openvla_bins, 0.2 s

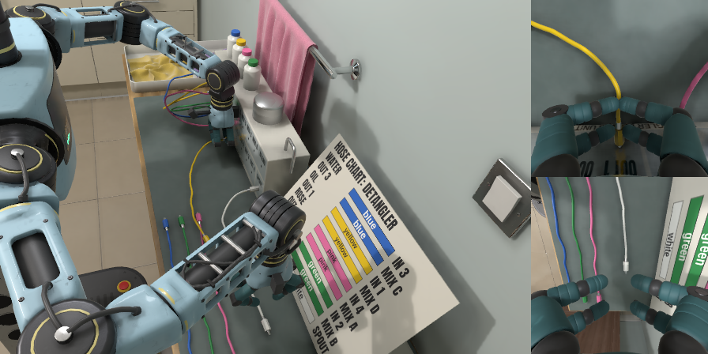R -7 219 752, -10 71 69, 94 -17 31, 24, tips 19 -20 109, 19 20 109, -19 20 109, -19 -20 109. L -133 -100 1184, -11 71 69, -27 -69 67, 0, tips 19 6 110, 19 -8 110, -19 -13 108, -19 11 108. Base. Camera 1590, 10 -71 -69

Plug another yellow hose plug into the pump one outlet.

128 128 128 128 128 128 55 128 128 128 128 128 128 128 128 128 128 128 128 129 128 129 128 128 128 0 128 128 128 128 128 128 128 128 128 128 128 128 128 128 128
